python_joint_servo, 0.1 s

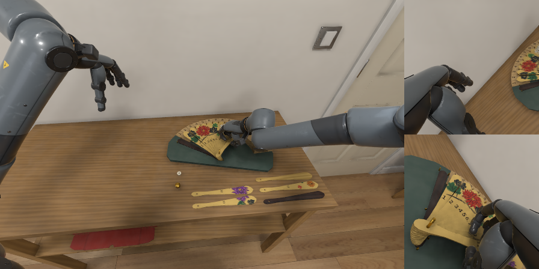R joints 91 41 -119 88 62 -10 47, 653 -29 51, 5 2 -100, 68 73 4, 9, tips 17 29 108, 26 64 109, 6 44 74, -13 40 67. L joints 25 61 7 129 60 -103 37, 516 318 345, 0 0 -100, -100 0 0, 96, tips 17 13 122, 29 -106 123, 6 -107 125, -18 -107 121. Torso joints 677. Base. Head 8 45. Camera 131 11 614, 70 10 -71, 14 -99 0
right.servo_j([1.590, 0.723, -2.077, 1.528, 1.077, -0.177, 0.821])
right.gripper.move(0.009)
right.move_thumb(0.017, 0.029, 0.108)
right.move_index(0.026, 0.064, 0.109)
right.move_middle(0.006, 0.044, 0.074)
right.move_ring(-0.013, 0.040, 0.067)
left.servo_j([0.441, 1.064, 0.115, 2.245, 1.052, -1.802, 0.646])
left.gripper.move(0.096)
left.move_thumb(0.017, 0.013, 0.122)
left.move_index(0.029, -0.106, 0.123)
left.move_middle(0.006, -0.107, 0.125)
left.move_ring(-0.018, -0.107, 0.121)
torso.move(0.677)
base.move(0.000, 0.000, 0.000)
head.move(0.145, 0.791)

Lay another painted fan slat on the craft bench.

right.servo_j([1.572, 0.718, -2.065, 1.518, 1.059, -0.182, 0.827])
right.move_index(0.025, 0.065, 0.109)
right.move_ring(-0.013, 0.040, 0.066)
